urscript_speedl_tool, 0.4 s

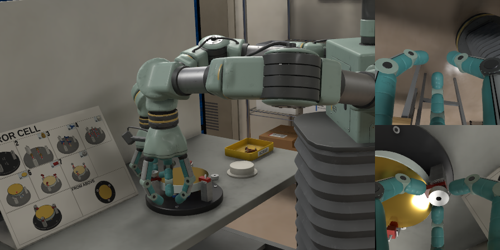R -129 557 1454, 0 100 0, -86 0 51, 34, tips 0 -25 132, 22 12 132, -22 13 132. L -64 437 1029, 0 100 0, -2 0 100, 29, tips 0 23 146, 20 -11 147, -19 -11 147. Base. Camera 647, -2 27 96, 100 6 0

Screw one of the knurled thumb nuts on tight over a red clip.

speedl(in_tool([0.000, 0.003, 0.001, 0.00, 0.00, -0.61]), a=5) # right
rq_move(218) # right
set_thumb([0.000, 0.013, 0.000]) # right
set_index([-0.012, -0.006, 0.000]) # right
set_middle([0.013, -0.006, 0.000]) # right
speedl(in_tool([0.000, 0.000, 0.000, 0.00, 0.00, 0.00]), a=5) # left
rq_move(202) # left
set_thumb([0.000, 0.000, 0.000]) # left
set_index([0.000, 0.000, 0.000]) # left
set_middle([0.000, 0.000, 0.000]) # left
set_base([0.000, 0.000, 0.000])
